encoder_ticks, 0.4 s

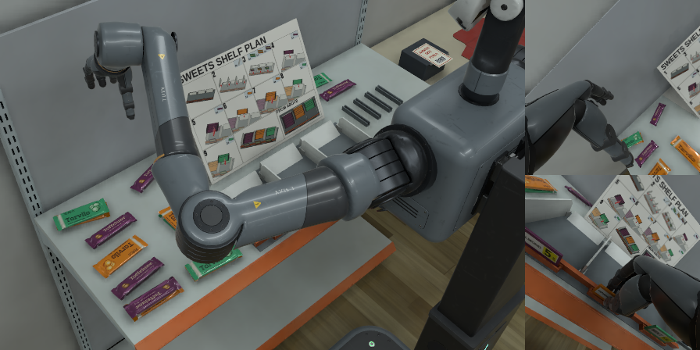R joints -9 21 -68 118 -40 -80 67, 333 2 38, 9 -4 -100, 100 0 9, 6, tips 16 35 124, 24 57 125, 6 58 125, -14 42 56. L joints 31 86 -11 106 84 -73 17, 587 400 398, 1 0 -100, -98 18 -1, 96, tips 17 13 122, 29 -106 123, 6 -107 125, -18 -107 121. Torso joints 798. Base. Camera -307 838 1194, 50 -47 -73, -66 -75 3
1945,2284,1280,3389,1598,1136,2813,6,16,35,124,24,57,125,6,58,125,-14,42,56,2403,3030,1928,3256,3000,1219,2243,96,17,13,122,29,-106,123,6,-107,125,-18,-107,121,798,0,0,2048

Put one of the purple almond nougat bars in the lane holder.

1945,2284,1280,3389,1598,1136,2813,21,17,27,124,25,65,125,6,65,125,-13,40,65,2403,3031,1929,3256,3000,1219,2243,96,17,13,122,29,-106,123,6,-107,125,-18,-107,121,798,0,0,2048
